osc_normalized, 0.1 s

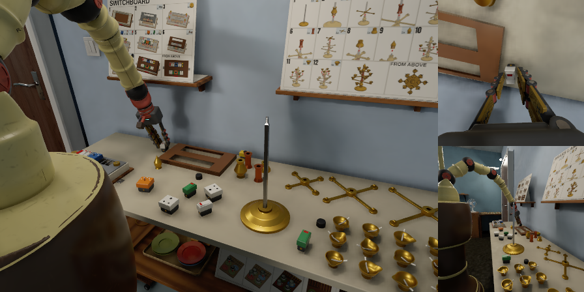R 789 121 48, 32 -10 -94, -5 99 -12, 32. Base. Camera -246 -476 593, 85 28 -45, 28 -96 -5

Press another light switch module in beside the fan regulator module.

[0.000, 0.000, 0.000, 0.000, 0.000, 0.000, 0.80, 0.000, 0.000, 0.000]
